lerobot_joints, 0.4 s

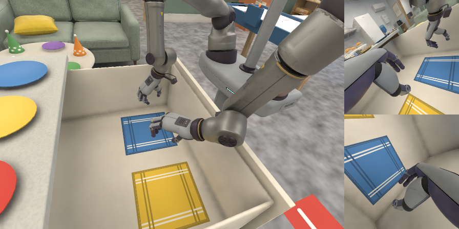R joints -9 62 114 74 -35 -79, 396 -169 620, -33 -29 -90, 93 4 -35, 52, tips 17 17 137, 26 85 138, 5 86 138, -15 86 134. L joints 15 49 131 -61 -40 -10, 477 148 713, 13 -31 -94, -58 75 -33, 52, tips 17 -17 137, 26 -85 138, 6 -86 138, -15 -86 134. Camera 686 489 1186, -40 -61 -68, -88 45 11
{"right_j1.pos": -9.4, "right_j2.pos": 62.2, "right_j3.pos": 114.1, "right_j4.pos": 73.8, "right_j5.pos": -35.1, "right_j6.pos": -79.2, "right_grip.pos": 49, "right_thumb_x.pos": 16.7, "right_thumb_y.pos": 17.0, "right_thumb_z.pos": 136.7, "right_index_x.pos": 25.6, "right_index_y.pos": 85.4, "right_index_z.pos": 138.1, "right_middle_x.pos": 5.5, "right_middle_y.pos": 86.0, "right_middle_z.pos": 138.1, "right_ring_x.pos": -14.9, "right_ring_y.pos": 86.1, "right_ring_z.pos": 134.0, "left_j1.pos": 14.9, "left_j2.pos": 48.5, "left_j3.pos": 131.3, "left_j4.pos": -61.1, "left_j5.pos": -40.3, "left_j6.pos": -10.4, "left_grip.pos": 49, "left_thumb_x.pos": 16.8, "left_thumb_y.pos": -17.5, "left_thumb_z.pos": 137.0, "left_index_x.pos": 25.6, "left_index_y.pos": -85.2, "left_index_z.pos": 137.8, "left_middle_x.pos": 5.5, "left_middle_y.pos": -86.0, "left_middle_z.pos": 137.7, "left_ring_x.pos": -15.0, "left_ring_y.pos": -86.4, "left_ring_z.pos": 134.0}

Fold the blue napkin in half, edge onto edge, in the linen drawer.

{"right_j1.pos": -6.8, "right_j2.pos": 69.4, "right_j3.pos": 118.0, "right_j4.pos": 48.3, "right_j5.pos": -44.9, "right_j6.pos": -42.7, "right_grip.pos": 49, "right_thumb_x.pos": 16.5, "right_thumb_y.pos": 17.0, "right_thumb_z.pos": 136.6, "right_index_x.pos": 25.6, "right_index_y.pos": 85.0, "right_index_z.pos": 138.1, "right_middle_x.pos": 5.5, "right_middle_y.pos": 85.3, "right_middle_z.pos": 138.0, "right_ring_x.pos": -15.2, "right_ring_y.pos": 86.1, "right_ring_z.pos": 134.1, "left_j1.pos": 0.9, "left_j2.pos": 62.2, "left_j3.pos": 123.6, "left_j4.pos": -27.7, "left_j5.pos": -39.8, "left_j6.pos": -15.8, "left_grip.pos": 49, "left_thumb_x.pos": 16.8, "left_thumb_y.pos": -17.6, "left_thumb_z.pos": 137.0, "left_index_x.pos": 25.5, "left_index_y.pos": -86.0, "left_index_z.pos": 137.8, "left_middle_x.pos": 5.5, "left_middle_y.pos": -85.6, "left_middle_z.pos": 137.8, "left_ring_x.pos": -15.0, "left_ring_y.pos": -86.6, "left_ring_z.pos": 134.0}
